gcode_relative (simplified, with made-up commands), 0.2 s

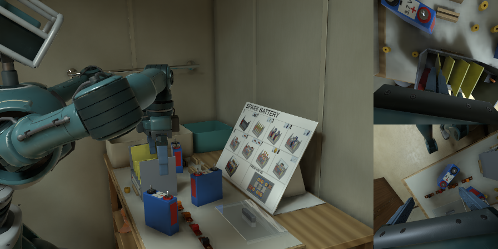R 366 -209 1002, -1 0 -100, 22 98 0, 110. L 433 182 910, 6 0 -100, 0 -100 0, 2. Base. Camera 158 -999 1289, 32 92 -23, 94 -34 -5

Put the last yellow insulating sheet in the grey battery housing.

T2 G91 G1 X-0.8 Y3.0 Z-0.3 A0.0 B0.0 C0.0 S0.2
